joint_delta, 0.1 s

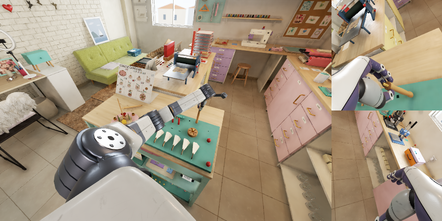R joints 102 40 -82 118 -112 102 -90, 514 -137 423, 0 0 -100, 96 -29 0, 96, tips 15 -12 123, 21 106 124, 4 106 125, -13 107 122, -28 104 102. L joints 45 32 -28 73 13 -84 56, 684 401 178, 0 0 -100, -71 -70 0, 12, tips 15 -33 124, 24 -60 125, 6 -59 125, -10 -40 63, -21 -39 57. Torso joints 821. Head 51 42. Camera 103 65 719, 47 58 -67, 77 -63 0

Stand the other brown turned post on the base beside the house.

R501499500501501501501500 L499527501546526472494488t501492498i499505498m500504499r500500497l500499498
